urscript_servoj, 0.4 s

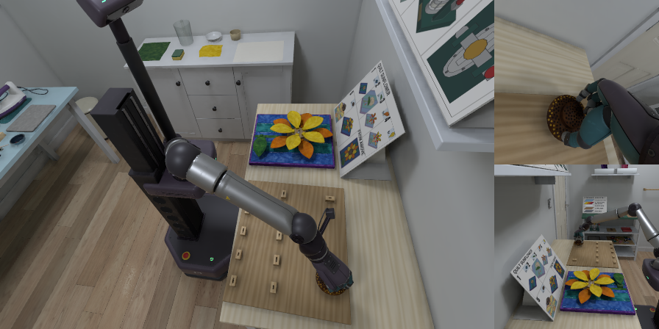R joints 53 50 35 66 -42 36 23, 642 -370 56, 0 0 -100, 84 -55 0, 43, tips 15 7 124, 15 87 125, 6 44 74, -10 40 66, -21 39 60. Torso joints 556. Base. Camera 514 -606 883, -18 60 -78, 98 16 -11
servoj([0.9186, 0.8739, 0.6104, 1.1604, -0.7308, 0.6285, 0.4052])
rq_move(140)
set_thumb([0.015, 0.007, 0.124])
set_index([0.015, 0.087, 0.125])
set_middle([0.006, 0.044, 0.074])
set_ring([-0.010, 0.040, 0.066])
set_little([-0.021, 0.039, 0.060])
set_torso([0.556])
set_base([0.000, 0.000, 0.0000])

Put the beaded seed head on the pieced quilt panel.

rq_move(169)
set_thumb([0.015, 0.015, 0.124])
set_index([0.015, 0.079, 0.125])
set_ring([-0.010, 0.041, 0.065])
